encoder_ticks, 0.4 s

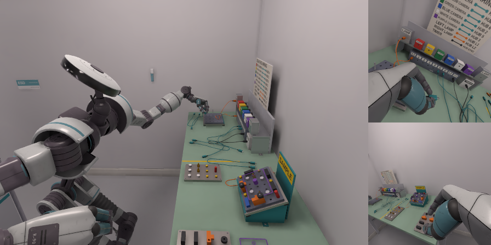R joints 118 118 -68 110 149 -73 -5, 397 -534 407, -6 70 -71, 97 21 13, 13, tips 22 34 153, 23 81 155, 8 54 93. L joints 29 60 45 66 92 -85 13, 556 839 151, 31 -75 -58, -86 -48 15, 0, tips 23 -44 152, 24 -73 154, 9 -55 79. Torso joints 392. Base. Camera 653 -847 786, -15 91 -40, 99 14 -4
3394,3385,1270,3303,3738,1218,1995,13,22,34,153,23,81,155,8,54,93,2383,2726,2565,2803,3094,1086,2199,0,23,-44,152,24,-73,154,9,-55,79,392,0,0,2048

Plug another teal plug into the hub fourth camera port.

3394,3385,1269,3304,3738,1218,1995,13,22,34,153,23,81,155,8,54,93,2381,2726,2532,2899,2981,1212,2472,0,24,-54,149,25,-63,151,9,-56,78,392,0,0,2048
